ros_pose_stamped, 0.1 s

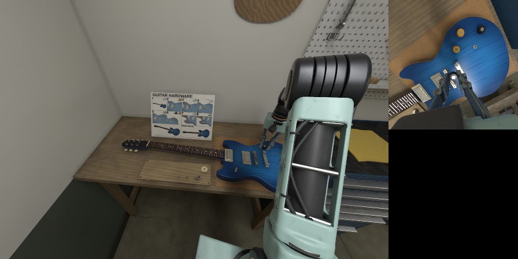R 569 -81 139, -1 0 -100, -17 -99 0, 22. Base. Head 15 42. Camera 1 157 687, 72 19 -67, 26 -97 0
pose: {position: {x: 0.5691, y: -0.0815, z: 0.1390}, orientation: {x: 0.996, y: -0.084, z: -0.003, w: 0.001}}
gripper: {position: 0.0223}
base: {forward: 0.0000, left: 0.0000, turn_left: 0.000}
head: {pan: 0.262, tilt: 0.733}

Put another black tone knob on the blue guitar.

pose: {position: {x: 0.5832, y: -0.1142, z: 0.1374}, orientation: {x: 0.996, y: -0.093, z: 0.001, w: 0.001}}
gripper: {position: 0.0143}
base: {forward: -0.0002, left: -0.0001, turn_left: 0.000}
